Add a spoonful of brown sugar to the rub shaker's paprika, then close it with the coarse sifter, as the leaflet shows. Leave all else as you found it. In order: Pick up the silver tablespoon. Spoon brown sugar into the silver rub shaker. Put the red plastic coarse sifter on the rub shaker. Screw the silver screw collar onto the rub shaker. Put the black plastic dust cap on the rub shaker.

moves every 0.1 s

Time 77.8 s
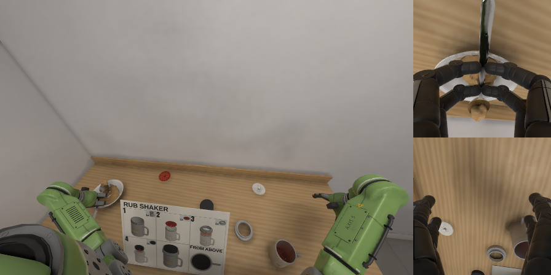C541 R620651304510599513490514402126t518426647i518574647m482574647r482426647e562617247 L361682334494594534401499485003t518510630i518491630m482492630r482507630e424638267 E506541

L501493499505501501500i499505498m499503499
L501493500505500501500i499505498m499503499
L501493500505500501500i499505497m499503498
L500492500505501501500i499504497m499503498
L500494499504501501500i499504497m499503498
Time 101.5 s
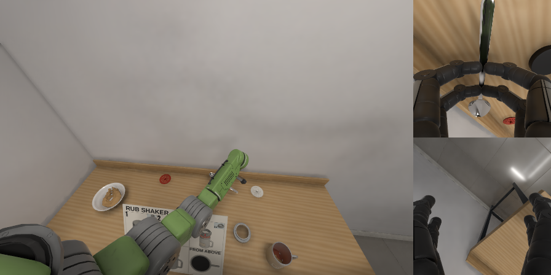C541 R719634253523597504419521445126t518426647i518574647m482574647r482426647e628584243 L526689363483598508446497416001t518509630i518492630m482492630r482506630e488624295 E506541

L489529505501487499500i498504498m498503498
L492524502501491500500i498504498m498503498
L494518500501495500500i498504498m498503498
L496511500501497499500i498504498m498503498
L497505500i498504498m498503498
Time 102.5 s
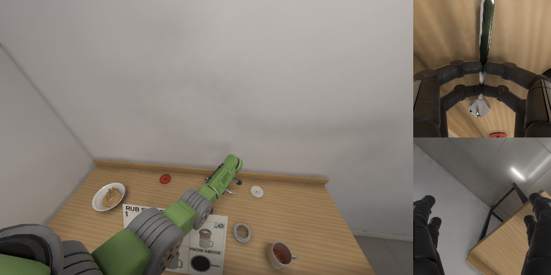C541 R719634253523597504419521445126t518426647i518574647m482574647r482426647e628584242 L522701365482598506460498408001t518509630i518492630m482492630r482506630e488621299 E506541

Li498504498m498503498
L498498498i498504498m498503498
L498497498i498504498m498503498
Li498504498m498503498
Li498504498m498503498
Li498504498m498503498
Li498504498m498503498
Li498504498m498503498
L498500498i498504498m498503498
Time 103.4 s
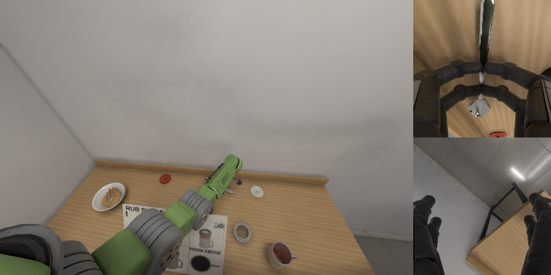C541 R719634253523597504419521445126t518426647i518574647m482574647r482426647e628584243 L522701365482598506460498408001t518509630i518492630m482492630r482506630e488621299 E506541

Li498504498m498503498
L499502498i498504498m498503498
L499504499i498504498m498503498
L499505499i498504498m498503498
L499505499i498504498m498503498
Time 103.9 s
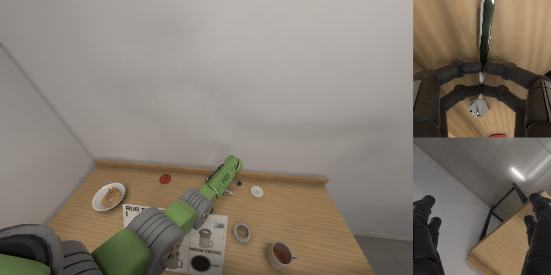C541 R719634253523597504419521445126t518426647i518574647m482574647r482426647e628584243 L522703365482598506460498408001t518509630i518492630m482492630r482506630e488620299 E506541

L499506498i498504498m498503498
L499506497i498504498m498503498
L499505498i498504498m498503498
L498505498i498504498m498503498
L497504498i498504498m498503498
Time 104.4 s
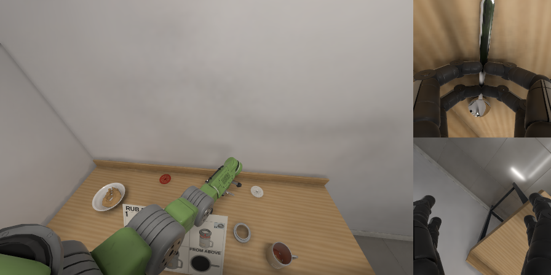C541 R719634253523597504419521445126t518426647i518574647m482574647r482426647e628584243 L522706364482598506460498408001t518509630i518492630m482492630r482506630e489618301 E506541

Li498504498m498503498
L498500499i498504498m498503498
Li498504498m498503498
Li498504498m498503498
Li498504498m498503498
Lt500498498i498503498m498502498r500499500
Lt500499499i499501499m499501499
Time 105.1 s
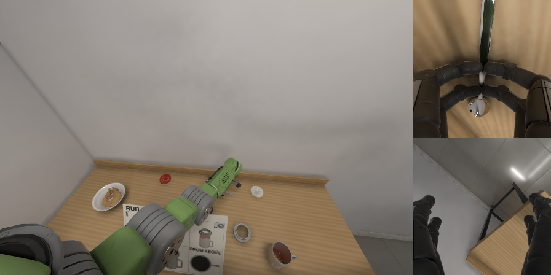C541 R719634253523597504419521445126t518426647i518574647m482574647r482426647e628584243 L522707365483598506460498408001t518509629i518492630m482492630r482506630e489618301 E506541

Lt500501500i500499500m500499500r500501500
hold
Lt500502500i500498500m500498500r500503500
Lt500503500i500497500m500497500r500503500
Lt500506500i500493500m500494500r500507500
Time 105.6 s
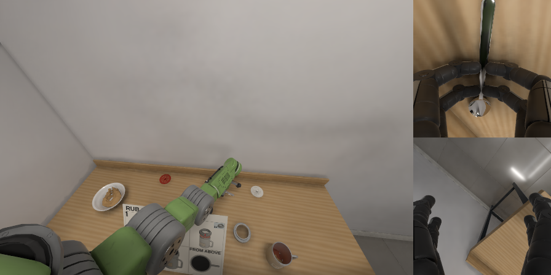C541 R719634253523597504419521445126t518426647i518574647m482574647r482426647e628584243 L522707365482598506460498408005t518512629i518490629m482490630r482508630e489618301 E506541

Lt500511502i500488501m500489501r500513501
Lt500508501i500490501
hold
Lm500497500
hold
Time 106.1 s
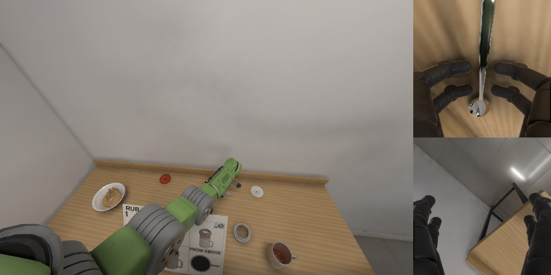C541 R719634253523597504419521445126t518426647i518574647m482574647r482426647e628584243 L522707365482598506460498408026t518521630i518479631m482480631r482521631e489618301 E506541

hold
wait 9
L499495499
L499491499
L499485499
L498478499
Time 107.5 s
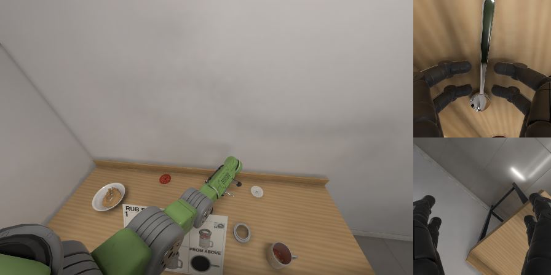C541 R719634253523597504419521445126t518426647i518574647m482574647r482426647e628584242 L522704365482598506460498408027t518521630i518479631m482479631r482521631e488620300 E506541

L497468500499501499500
L495461501499503499500
L492456504498506497500
L488454505498509496500
L483455507497510495500
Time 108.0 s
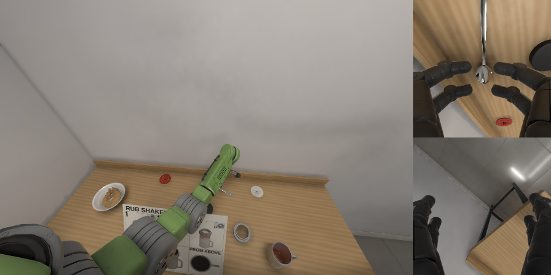C541 R719634253523597504419521445126t518426647i518574647m482574647r482426647e628584243 L520685367487599506452499412027t518521630i518479631m482479631r482521631e483624297 E506541

L478457507497511495500
L472459508496511495500
L467463508496512495500
L463467509497513497500
L459472509497514499500
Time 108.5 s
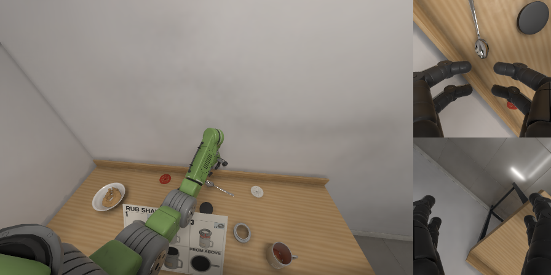C541 R719634253523597504419521445126t518426647i518574647m482574647r482426647e628584243 L504664371497600502433500426027t518521630i518479631m482479631r482521631e475623300 E506541

L456477508497514499500
L454481507497514499500
L452485505497514500500e479485505
L451488505498514500500e479481502
L450493505498514500500
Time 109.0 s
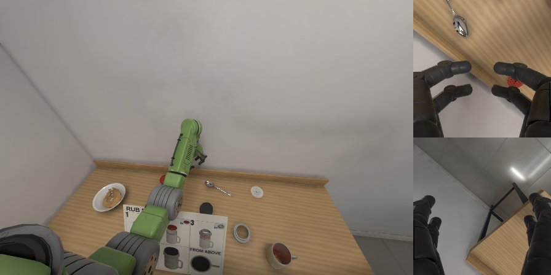C541 R719635253523597504419521445126t518426647i518574647m482574647r482426647e628585242 L481657375499600499417499445027t518521630i518479631m482479631r482521631e464617303 E506541

L450497504498514500500
L451500504498513500500
L451504504498513499500
L452509504498512499500
L453512505499512500500
